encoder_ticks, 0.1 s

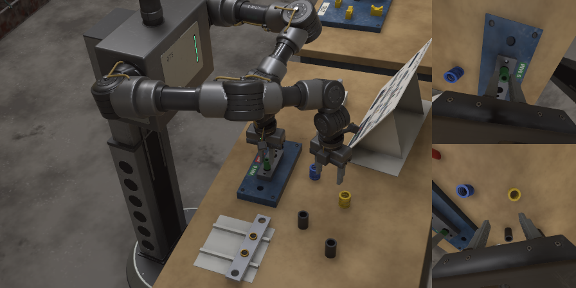R joints 100 -4 -118 58 -70 23 -101, 622 -50 131, 0 1 -100, 96 -27 0, 62. L joints 99 -6 -111 104 -67 4 114, 409 -23 94, 0 0 -100, -100 -9 0, 21. Torso joints 794. Base. Camera 967 -1171 1304, -41 63 -66, 88 47 -10
3185,2005,708,2712,1253,2311,902,62,3179,1978,788,3233,1286,2094,3349,21,794,0,0,2048

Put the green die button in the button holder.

3184,2002,706,2706,1254,2313,901,62,3179,1979,788,3233,1286,2093,3347,0,794,0,0,2048
